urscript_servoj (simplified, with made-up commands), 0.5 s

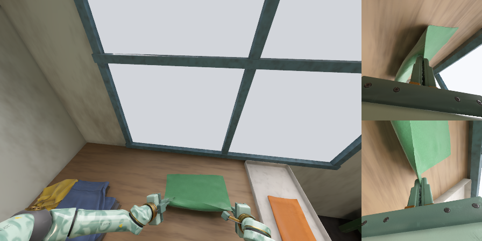R joints 0 30 -42 90 5 -48 -23, 377 -210 872, 60 6 -80, 80 2 60, 2. L joints 26 36 -87 86 -15 -35 -140, 370 122 872, 61 -36 -70, 79 27 54, 2. Torso joints 561. Base. Head 8 38. Camera 103 12 1611, 78 11 -62, 14 -99 0
right: servoj([-0.0074, 0.5157, -0.7358, 1.5790, 0.0883, -0.8423, -0.4100])
right: rq_move(250)
left: servoj([0.4596, 0.6253, -1.5261, 1.5081, -0.2660, -0.6187, -2.4372])
left: rq_move(250)
set_torso([0.561])
set_base([0.000, 0.000, 0.0000])
set_head([0.1381, 0.6640])

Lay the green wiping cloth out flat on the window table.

right: servoj([-0.1212, 0.4665, -0.6983, 1.4918, -0.1887, -0.6736, -0.3282])
right: rq_move(255)
left: servoj([0.3419, 0.5820, -1.4983, 1.4359, -0.4549, -0.6354, -2.3660])
left: rq_move(255)
